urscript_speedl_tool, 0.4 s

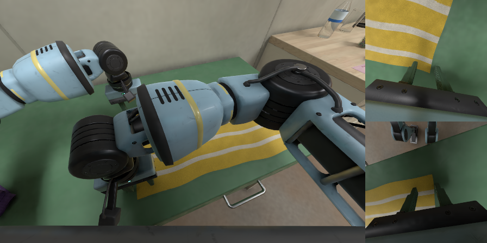R -111 388 101, 5 100 1, -95 5 -30, 44. L -186 388 367, 4 100 0, -95 4 -31, 44. Base. Head 0 51. Camera 1244, 0 78 63, 100 0 0

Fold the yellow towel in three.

speedl(in_tool([0.001, 0.003, 0.012, 0.00, 0.00, 0.00]), a=5) # right
rq_move(153) # right
speedl(in_tool([0.003, 0.001, 0.010, 0.00, 0.00, 0.00]), a=5) # left
rq_move(154) # left
set_base([0.000, 0.000, 0.000])
set_head([0.00, 0.00])
